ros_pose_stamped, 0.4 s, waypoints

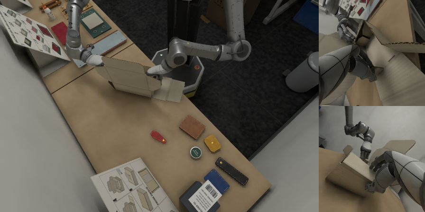R 613 -119 887, 10 58 -81, -7 81 58, 54, tips 13 16 134, 25 86 136, 6 86 135, -11 87 131. L 570 100 844, 42 9 -90, -21 98 0, 0, tips 18 -43 121, 20 -56 123, 7 -49 68, -11 -47 60. Base. Camera 968 371 1654, -34 -22 -91, -44 90 -5
right_pose: {position: {x: 0.6130, y: -0.1192, z: 0.8869}, orientation: {x: -0.020, y: 0.950, z: 0.306, w: 0.060}}
right_gripper: {position: 0.0538}
right_thumb: {thumb_x: 0.0128, thumb_y: 0.0156, thumb_z: 0.1342}
right_index: {index_x: 0.0248, index_y: 0.0857, index_z: 0.1358}
right_middle: {middle_x: 0.0062, middle_y: 0.0857, middle_z: 0.1349}
right_ring: {ring_x: -0.0111, ring_y: 0.0865, ring_z: 0.1312}
left_pose: {position: {x: 0.5696, y: 0.0996, z: 0.8445}, orientation: {x: -0.104, y: 0.970, z: 0.023, w: 0.219}}
left_gripper: {position: 0.0000}
left_thumb: {thumb_x: 0.0184, thumb_y: -0.0426, thumb_z: 0.1212}
left_index: {index_x: 0.0199, index_y: -0.0561, index_z: 0.1233}
left_middle: {middle_x: 0.0070, middle_y: -0.0487, middle_z: 0.0677}
left_ring: {ring_x: -0.0108, ring_y: -0.0471, ring_z: 0.0602}
base: {forward: 0.0000, left: 0.0000, turn_left: 0.000}

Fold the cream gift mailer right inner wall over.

right_pose: {position: {x: 0.6104, y: -0.1016, z: 0.8820}, orientation: {x: -0.018, y: 0.972, z: 0.205, w: 0.116}}
right_gripper: {position: 0.0531}
right_thumb: {thumb_x: 0.0132, thumb_y: 0.0158, thumb_z: 0.1341}
right_index: {index_x: 0.0248, index_y: 0.0860, index_z: 0.1353}
right_ring: {ring_x: -0.0111, ring_y: 0.0871, ring_z: 0.1312}
left_pose: {position: {x: 0.5701, y: 0.1004, z: 0.8410}, orientation: {x: -0.104, y: 0.970, z: 0.025, w: 0.216}}
left_gripper: {position: 0.0004}
left_thumb: {thumb_x: 0.0184, thumb_y: -0.0616, thumb_z: 0.1121}
left_index: {index_x: 0.0236, index_y: -0.0369, index_z: 0.1098}
left_middle: {middle_x: 0.0070, middle_y: -0.0481, middle_z: 0.0679}
base: {forward: 0.0000, left: 0.0001, turn_left: 0.000}
